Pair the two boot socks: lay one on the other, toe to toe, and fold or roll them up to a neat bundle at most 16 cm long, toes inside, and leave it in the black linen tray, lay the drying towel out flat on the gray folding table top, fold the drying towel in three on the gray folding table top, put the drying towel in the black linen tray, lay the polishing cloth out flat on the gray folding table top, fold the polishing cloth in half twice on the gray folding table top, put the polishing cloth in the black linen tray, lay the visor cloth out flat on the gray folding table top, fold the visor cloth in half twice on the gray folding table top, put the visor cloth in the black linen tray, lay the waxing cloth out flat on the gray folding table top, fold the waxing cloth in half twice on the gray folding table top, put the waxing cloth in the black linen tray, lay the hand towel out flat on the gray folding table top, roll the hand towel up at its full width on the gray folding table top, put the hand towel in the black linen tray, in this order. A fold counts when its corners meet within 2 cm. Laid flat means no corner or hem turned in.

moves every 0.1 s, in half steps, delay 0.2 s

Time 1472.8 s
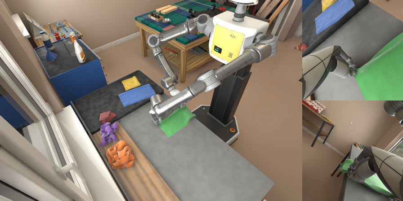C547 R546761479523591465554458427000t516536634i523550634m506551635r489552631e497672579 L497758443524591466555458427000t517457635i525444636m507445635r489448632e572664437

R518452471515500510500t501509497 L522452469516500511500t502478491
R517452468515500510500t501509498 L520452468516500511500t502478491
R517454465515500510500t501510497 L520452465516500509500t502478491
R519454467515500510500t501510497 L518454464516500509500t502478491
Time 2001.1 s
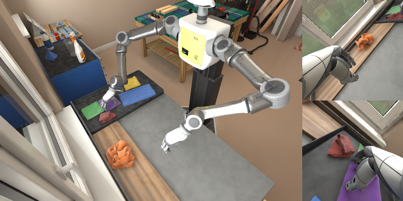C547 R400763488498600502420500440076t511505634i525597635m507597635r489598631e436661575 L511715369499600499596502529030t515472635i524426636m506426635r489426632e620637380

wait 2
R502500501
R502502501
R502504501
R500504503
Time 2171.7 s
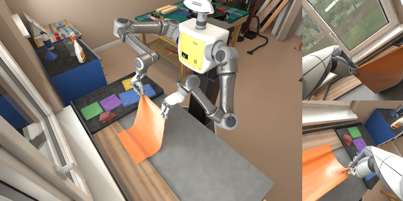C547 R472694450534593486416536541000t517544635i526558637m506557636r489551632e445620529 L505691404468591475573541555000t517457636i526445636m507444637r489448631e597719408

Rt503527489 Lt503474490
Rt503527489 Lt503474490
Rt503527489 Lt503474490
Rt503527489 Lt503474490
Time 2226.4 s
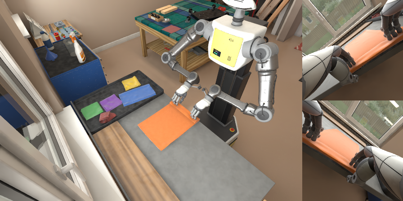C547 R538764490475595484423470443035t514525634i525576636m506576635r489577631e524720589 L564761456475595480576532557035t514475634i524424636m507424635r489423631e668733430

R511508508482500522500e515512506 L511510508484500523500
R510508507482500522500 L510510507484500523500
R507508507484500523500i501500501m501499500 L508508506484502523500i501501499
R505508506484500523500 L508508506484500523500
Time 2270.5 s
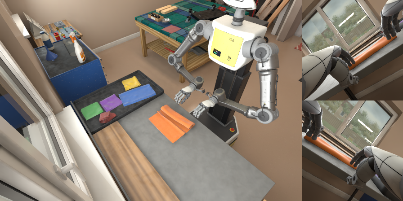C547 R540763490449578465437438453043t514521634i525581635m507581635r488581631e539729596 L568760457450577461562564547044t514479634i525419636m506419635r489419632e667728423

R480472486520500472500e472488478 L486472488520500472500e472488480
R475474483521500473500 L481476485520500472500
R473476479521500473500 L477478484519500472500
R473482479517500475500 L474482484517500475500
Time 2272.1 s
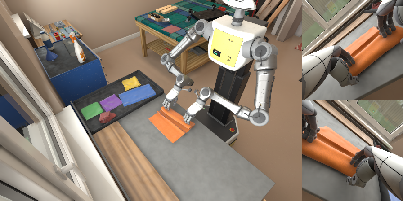C547 R521759476494600498420494440043t514521634i525581635m507581635r488581631e522719579 L551756444494600494580508560044t514479634i525419636m506419635r489419632e648719412

R502500501
hold
L502500501
R502500501
L502502501
R502502501
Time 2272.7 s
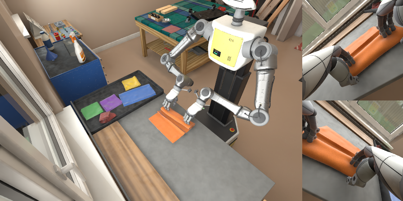C547 R521760476494600498420494440043t514521634i525581635m507581635r488581631e522719579 L551756444494600494580509560044t514479634i525419636m506419635r489419632e648720413

L502502501
R503502502 L503502502
R507502505 L507502505
R513500509 L511500508
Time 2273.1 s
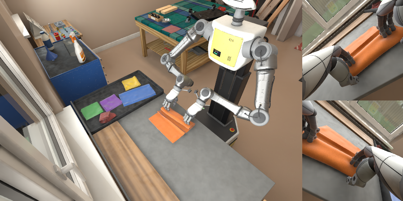C547 R521760476494600498420494440043t514521634i525581635m507581635r488581631e522719579 L551757444494600494580509560044t514479634i525419636m506419635r489419632e648720413

R515500513i500499500 L515500510
R517500514 L515500510
R518500513 L514500512i500501499
R516500511 L513500509
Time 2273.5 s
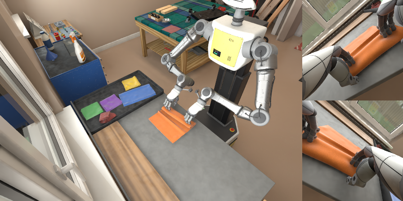C547 R524761478493600498420493440044t514521634i525581635m507581635r488581631e523720580 L553757446494600494580509560044t514479634i525419636m506419635r489419632e650720413

R510500507 L510500507m500501501
R505500503 Li501501500
hold
Li500501501
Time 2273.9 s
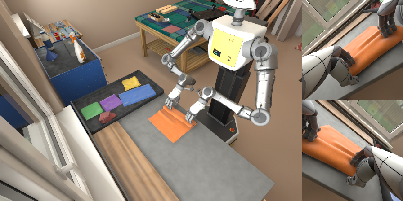C547 R526761479493600498420493440044t514521634i525581635m507581635r488581631e524721582 L555757447494600494580509560044t514480634i525419635m506419636r489419632e651721414

hold
R503500502i499499500 L503500502
R509500504 L507502505m500500499
R514500508m500500501 L511504508
R519500511 L515504513i500499500
R522502513499500502500 L517504514499500502500
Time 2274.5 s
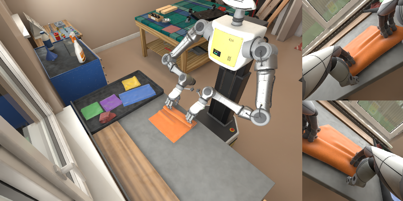C547 R527761480493600498420493440044t514521634i524581635m507581635r488581631e525721582 L555758447494600494580509560044t514480634i525420636m506419636r489419632e651722414

R526504516497500505500 L520504514497500505500r500500499
R525504517494500508500i501499500 L520504514494500508500i500501500
R523504516494500508500m500499499e511506515 L520504514494500508500
R522506518492500511500i501498500 L518506513492500511500m500501500
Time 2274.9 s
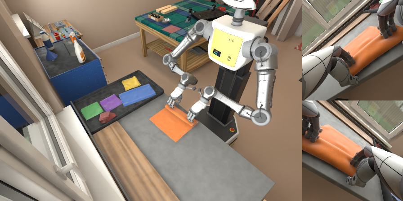C547 R531761482492600497420491441044t514521634i524581635m507581636r488581631e527723584 L558758450492599492580511560045t514480634i525418636m506419635r489419632e654723416

R520508517487500518500 L516510511487500518500e525508510
R521510515484500523500 L516510511484500523500i500502499m501502500
R520510514483500525500 L516512511483500525500
R516512511483500525500 L515512510483500525500m500502500
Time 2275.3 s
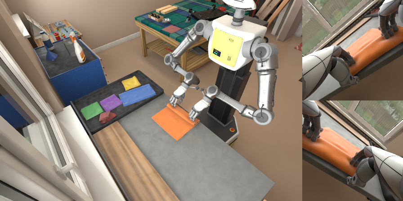C547 R535762485482598490421480442043t514521634i525580636m507581635r488582631e531725589 L562759452483597486578523558045t514480634i525419636m506419635r489418631e659725418

R513512509483500525500e519508518 L511512508483500525500r500501501e522508513
R513512506481500523500 L510512507483500525500
R510512507481500523500i499499499 L510512507483500525500i500501500
R510512507483500525500 L508512506483500525500
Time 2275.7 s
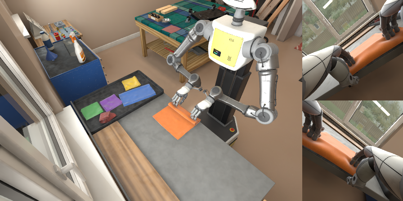C547 R537764487465591478427459446043t514521634i525580636m507581635r488582631e536728593 L564761454466590473572543554044t514480634i525420635m507419635r489418631e665727422

R508510506483500525500e509506504 L508512506483500525500e506506509
R507510505483500525500 L507512505483500525500
R505510503483498525500 L505512503483500525500r500501499
R504510505482498522500 L505510503485502521500
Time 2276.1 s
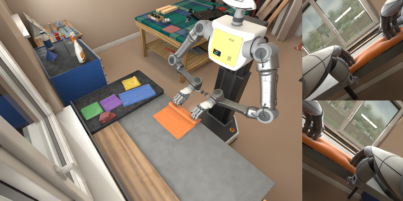C547 R538766488450580467436440452043t514521634i524580635m507581635r488582631e540730596 L565763455451578462563562547044t514480634i525419635m507419635r489419632e668729424

R502508504486500517500i500500501 L503508502489502516500i500501501
R503506502492500511500 L502506501492500511500
Li499501500
R500500500499500502500
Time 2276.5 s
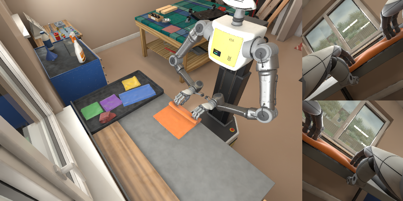C547 R538767488439567457446426460043t514521634i524580635m507581635r488582631e542731595 L566765455440565454552576539044t514480634i525419635m507419635r489419631e668730426

R500498500i501500500
Li500501500
R503498502 L503500502
R510500507 L508500506499500502500
R516500511499500502500 L511500508
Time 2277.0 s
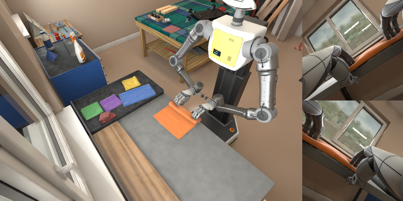C547 R538767488437565456448424462044t514521634i525581636m507581635r488582631e542731595 L566765455438563453550578538044t514480634i524419636m507419635r489419631e668731427

R518500513 L513500509499500502500
R515500510499500502500e502500501 L511500508499500502500
R507500505499500502500 Li500502499
hold
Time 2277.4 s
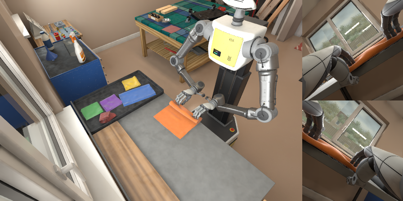C547 R541768490437564456449423462044t514521634i525581636m507581635r488582631e544732596 L568765457438562452549578537044t514480634i525419636m507419635r489419631e669731428

L502500501m499502499r501501500
R502498501 Li501501500
Lr500501501
hold
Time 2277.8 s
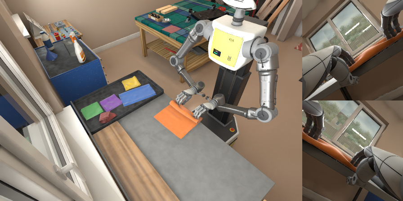C547 R541768490436563456449423462044t514521634i525581636m507581635r488582631e543732596 L568765457438562452549579537044t514480634i525420635m506419635r489419631e669731428

R503500502
Lm500501500
Lm501501500
Lr500500499
Li499500500
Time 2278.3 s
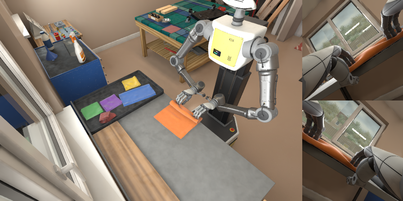C547 R542768490436563456449423462044t514521634i525581636m507581635r488582631e544732596 L568765457438562452549579537044t514480634i525420635m506419635r489419632e669731428

Li499500501
R500496500t500502500i499496499m500498500r500498500 L499498502t500498500i499503500m500503500r500504500
R495494497499500502500t501504500i499494499m500495500r500496500 L497496498499500502500t501495500i500505500m500505500r500505500
R492492494498500503500i500494500r500495500 L493494495498500503500i500506500
R493492495t501503500m500495500r500496500 L493492495t501496500i500505500m500505500r500505500
R497492498t500503500i500496500m500495500r500496500 L495492497t501497500i500505500m500505500r500505500
